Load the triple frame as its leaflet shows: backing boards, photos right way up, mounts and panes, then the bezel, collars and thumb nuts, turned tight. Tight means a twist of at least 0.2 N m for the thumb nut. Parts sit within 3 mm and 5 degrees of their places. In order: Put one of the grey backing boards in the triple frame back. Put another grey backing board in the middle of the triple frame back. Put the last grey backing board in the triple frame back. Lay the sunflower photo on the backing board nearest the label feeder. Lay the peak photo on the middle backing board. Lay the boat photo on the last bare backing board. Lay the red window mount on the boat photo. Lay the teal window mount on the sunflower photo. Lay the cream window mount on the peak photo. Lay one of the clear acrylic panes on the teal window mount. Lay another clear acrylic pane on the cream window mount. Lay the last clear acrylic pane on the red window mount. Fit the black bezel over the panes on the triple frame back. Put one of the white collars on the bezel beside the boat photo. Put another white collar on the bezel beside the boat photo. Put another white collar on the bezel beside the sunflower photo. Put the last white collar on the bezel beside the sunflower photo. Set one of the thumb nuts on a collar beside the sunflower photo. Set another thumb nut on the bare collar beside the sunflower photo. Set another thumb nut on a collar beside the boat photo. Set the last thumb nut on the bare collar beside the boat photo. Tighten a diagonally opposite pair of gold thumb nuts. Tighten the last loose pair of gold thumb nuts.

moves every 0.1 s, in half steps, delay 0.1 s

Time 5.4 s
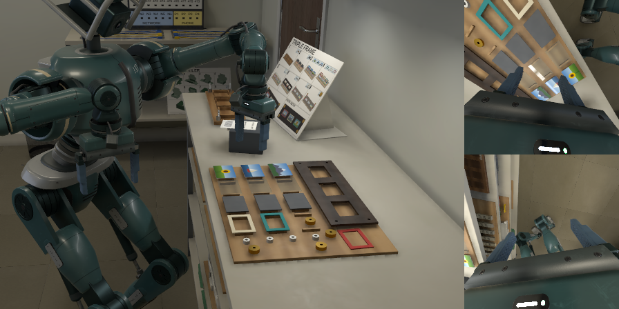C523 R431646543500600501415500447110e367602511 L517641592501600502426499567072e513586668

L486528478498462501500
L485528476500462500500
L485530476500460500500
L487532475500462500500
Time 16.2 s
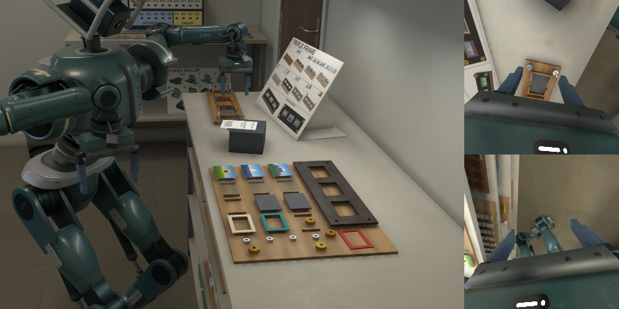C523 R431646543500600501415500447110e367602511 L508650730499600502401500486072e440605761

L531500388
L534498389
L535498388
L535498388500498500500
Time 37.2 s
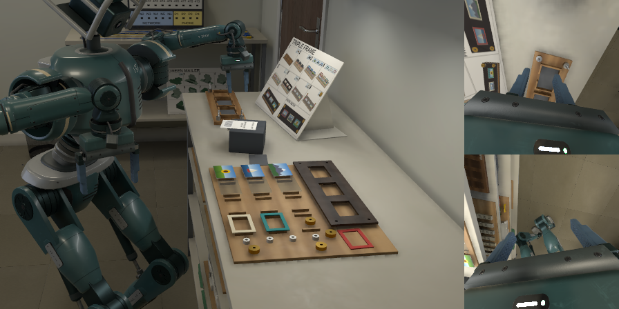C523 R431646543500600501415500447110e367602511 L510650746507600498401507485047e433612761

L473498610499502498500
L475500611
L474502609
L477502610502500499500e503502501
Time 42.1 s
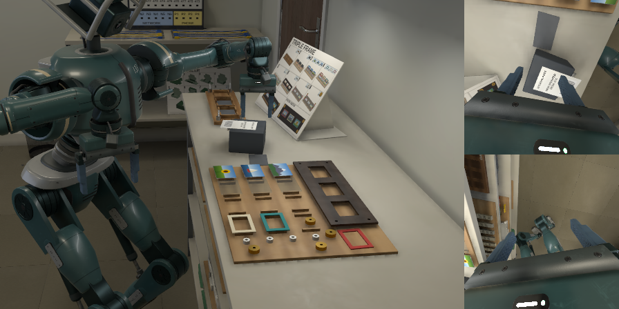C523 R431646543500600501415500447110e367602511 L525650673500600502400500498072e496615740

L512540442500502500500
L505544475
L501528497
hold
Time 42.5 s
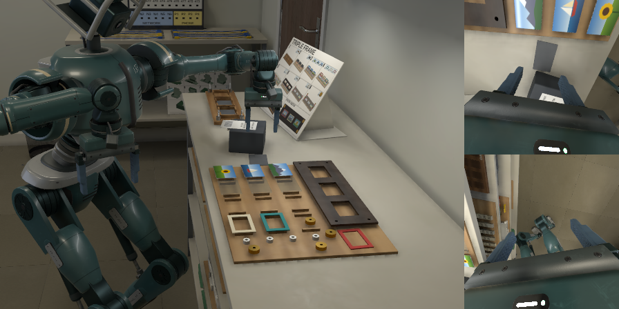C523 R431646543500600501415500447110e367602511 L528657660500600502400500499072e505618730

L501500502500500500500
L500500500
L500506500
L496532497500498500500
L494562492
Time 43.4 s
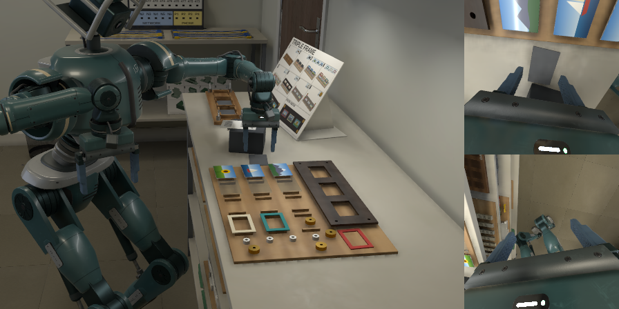C523 R431646543500600501415500447110e367602511 L526673658500600502400500497072e505622730

L500518496
L501510497
hold
hold
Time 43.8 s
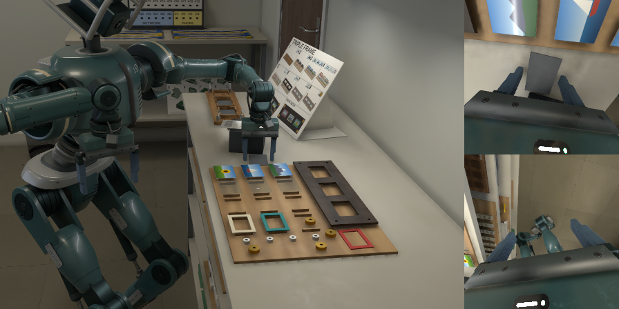C523 R431646543500600501415500447110e367602511 L526679657500600502400500497072e505624729

L500500500500500500475
hold
hold
hold
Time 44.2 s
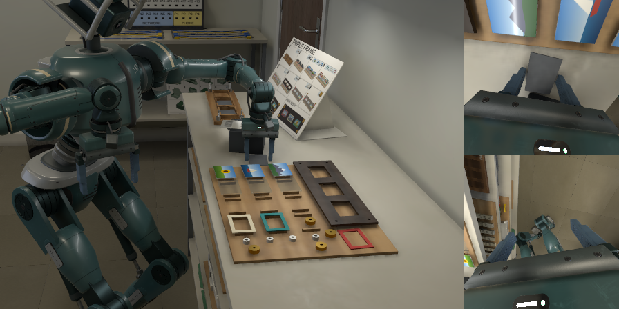C523 R431646543500600501415500447110e367602511 L526679657500600502400500497058e505624729

hold
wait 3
L500484496
L500468491
L500454487
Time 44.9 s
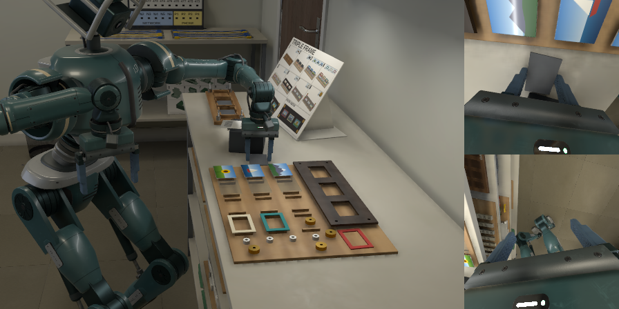C523 R431646543500600501415500447110e367602511 L526678657500600502400500497056e505624729

L500446484
L500434484e516478480
L501424486
L499420498
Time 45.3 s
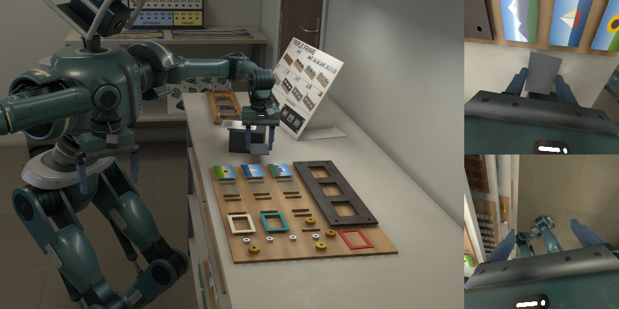C523 R431646543500600501415500447110e367602511 L526667654500600502400500497056e508621726

L494424510
L490440528
L485462544500498500500
L481486571499498498500
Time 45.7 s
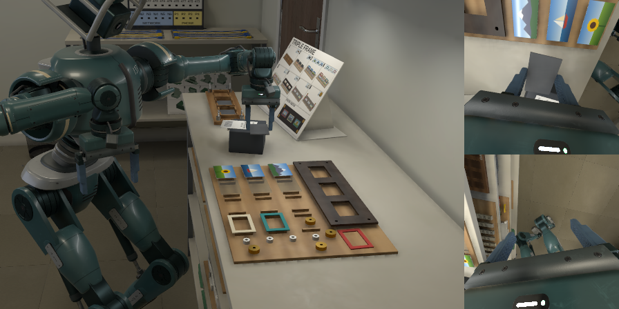C523 R431646543500600501415500447110e367602511 L525651655500600502400500497056e508617726

L478500594
L476504608499498498500
L476502612
L478500612499498498500
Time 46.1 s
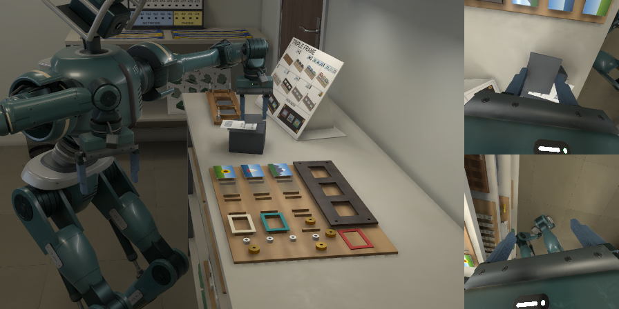C523 R431646543500600501415500447110e367602511 L521650674501600501400501495056e494615742

L479500609499498498500
L481500608499498498500
L482496610
L480494611501496497500
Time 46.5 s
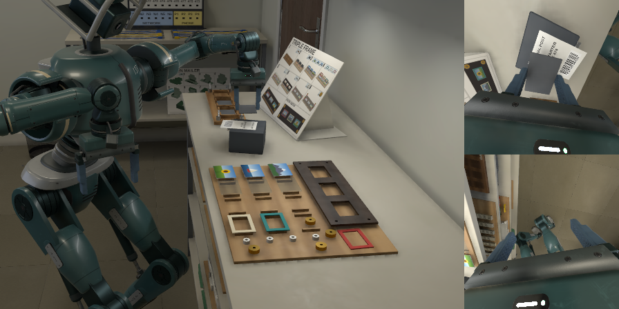C523 R431646543500600501415501447110e367602511 L517650697503600500400503494056e470610756

L477494610
L475498606499498498500
L475500606499498498500e410506505
L475500606e423510500
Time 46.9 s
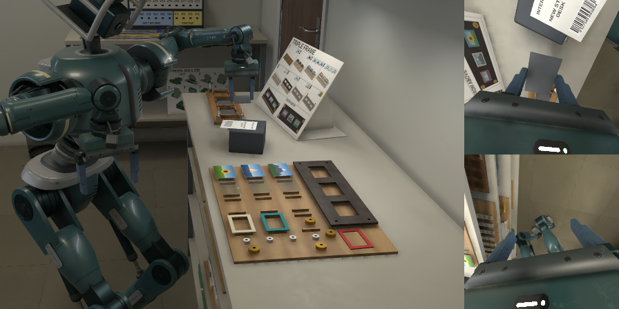C523 R431646543500600501415501447110e367602511 L513649720504600499400504492056e448608761

L474500604501498497500e432508496
L474502604e440504494
L475502606501496497500e451504492
L479502609e465506494
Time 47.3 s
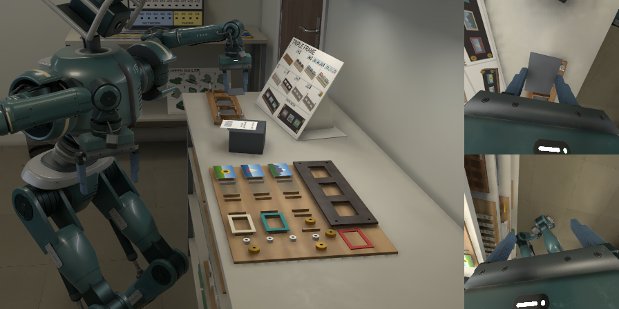C523 R431646543500600501415501447110e367602511 L508649742506600499401506491056e432610761

L482500610499498498500
L482498611499498498500
L482498610
L481500608501498497500
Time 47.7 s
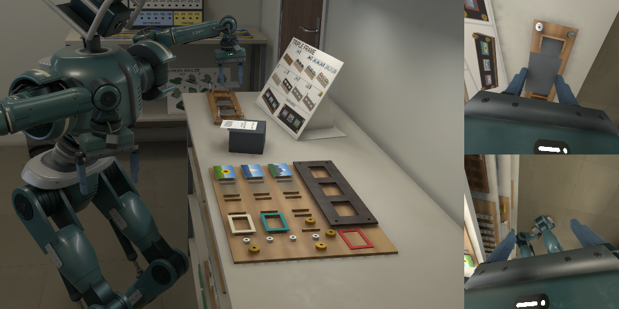C523 R431646543500600501415501447110e367602511 L504649765507600497401507489056e426611760

L481504608501498497500e508504502
L477506610501498497500
L477508605501498497500
L478512595501496497500
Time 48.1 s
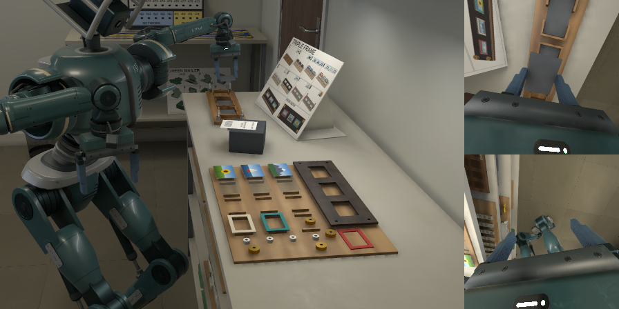C523 R431646543500600501415501447110e367601511 L500650788509600497401509488056e427611760

L484518581
L491528564
L495538550
L497550533
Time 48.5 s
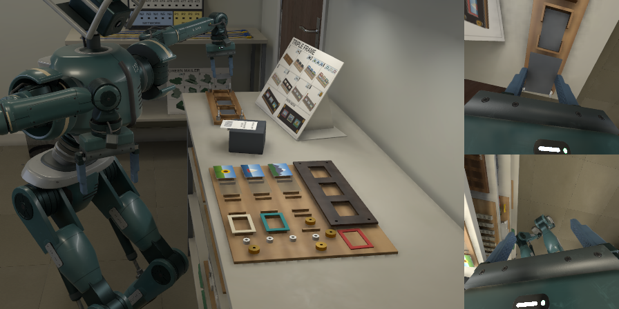C523 R431646543500600501415500447110e367602511 L496653806510599497402510486056e433610761

L499558519e506528503
L499556507e499532498
L500548500
L499528498
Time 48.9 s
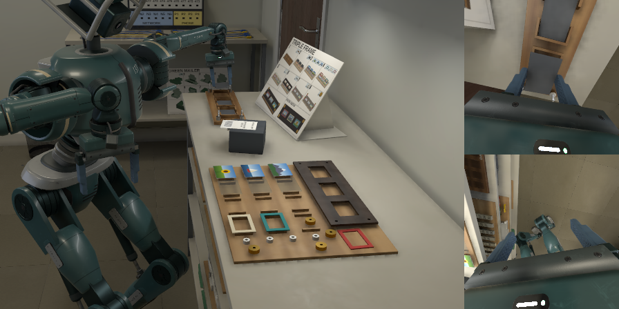C523 R431646543500600501415500447110e367602511 L495665810510599497401510486056e435616761

hold
L500500500
hold
hold
L502504499
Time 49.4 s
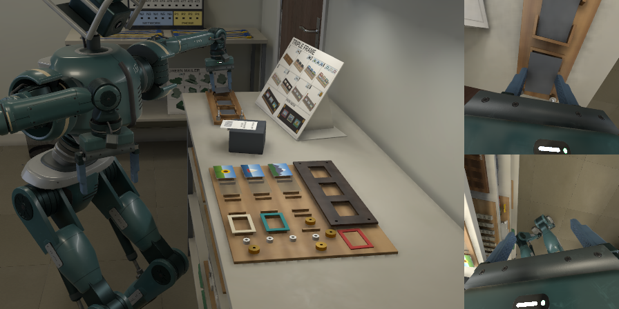C523 R431646543500600501415500447110e367602511 L495669810510599497402510486056e434617761

L502508499499498498500
L502510499
L500508500
L500506500503500501500
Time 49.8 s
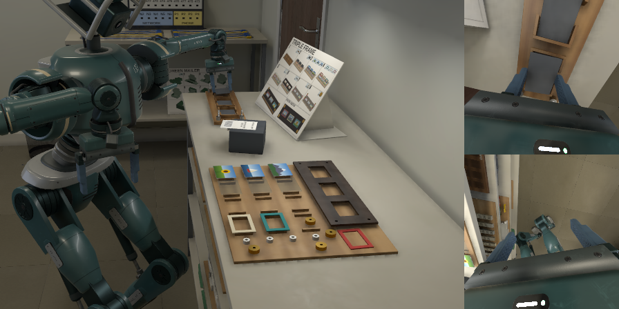C523 R431646543500600501415500447110e367602511 L495670810511599497402511485056e434618761

L500506500506500503500
L498506501509500509500
L496506502508500514500
L497514499503500514500
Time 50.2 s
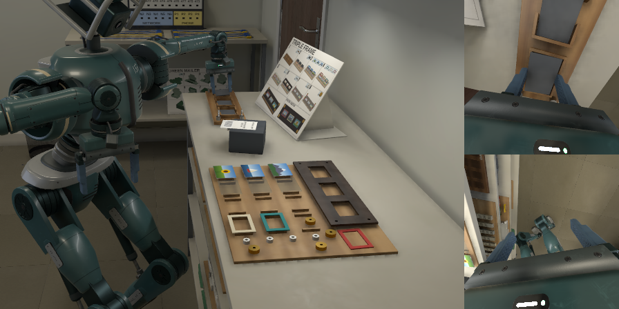C523 R431646543500600501415500447110e367602511 L495671810508600501401508485056e434618761

L500522500499500512500
L500518500499500507500
hold
hold
